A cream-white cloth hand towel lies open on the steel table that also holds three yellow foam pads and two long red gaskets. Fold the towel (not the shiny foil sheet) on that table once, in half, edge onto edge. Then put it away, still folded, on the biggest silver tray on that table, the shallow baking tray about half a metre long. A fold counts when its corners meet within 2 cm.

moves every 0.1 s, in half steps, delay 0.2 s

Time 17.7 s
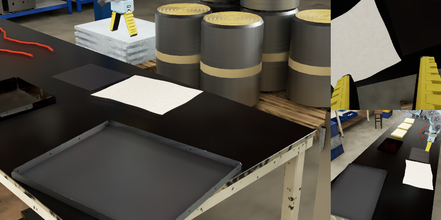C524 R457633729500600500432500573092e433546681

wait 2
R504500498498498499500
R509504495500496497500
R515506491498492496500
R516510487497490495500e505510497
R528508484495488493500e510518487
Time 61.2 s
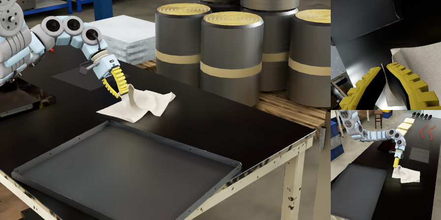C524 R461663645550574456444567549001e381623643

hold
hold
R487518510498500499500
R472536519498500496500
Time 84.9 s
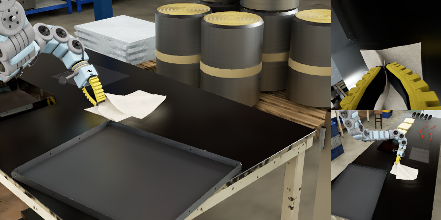C524 R439677662549571449451571551000e375626648

hold
R500500500500500500522
hold
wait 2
R493496509502500501500
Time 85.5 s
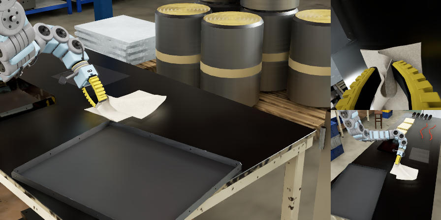C524 R439677662549571449451571551023e375626648

R479490524505500504500
R470478532510500510500
R471460530516500515500
R481448524519502518500
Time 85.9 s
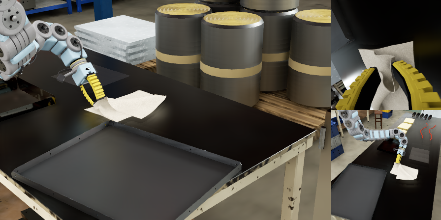C524 R436675665547573451449568553023e375624649

R494448518522506520500
R501464511520512516500
R506484505517522508500
R510498500515530504500
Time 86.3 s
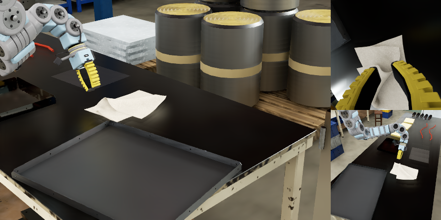C524 R432666670537585461443553562023e373613651

R514500498514534501500
R519500495514534501500
R521500493514532501500
R525500491514532501500
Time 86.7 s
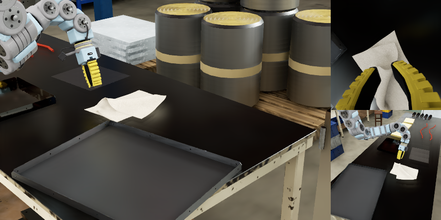C524 R434664670524591467458541581023e378610652

R526500490513532503500
R528500487513532503500
R534500483514532501500
R536502480514534501500
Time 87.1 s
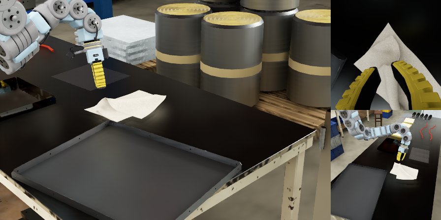C524 R440664668515595472479531593023e385609652

R541502477514534501500
R543502475514532501500
R546502470514530501500e541494487
R552502467514532501500
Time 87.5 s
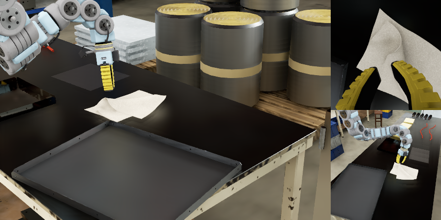C524 R448664664508598480504520598023e393609651

R556502465514532501500
R558502462514532501500
R561504459514532501500
R561504459513530503500
